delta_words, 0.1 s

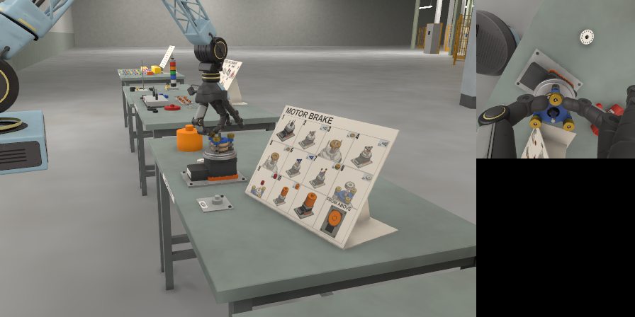R -89 321 1403, 0 100 0, 63 0 78, 21, tips 0 -24 158, 30 125 157, 0 21 160, -30 124 157. Base. Camera 472, 0 28 96, 100 0 0

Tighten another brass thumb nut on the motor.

R up 1 away 1 ccw 20 open 1t500500500i500500501m500500500r500499500 B500500500
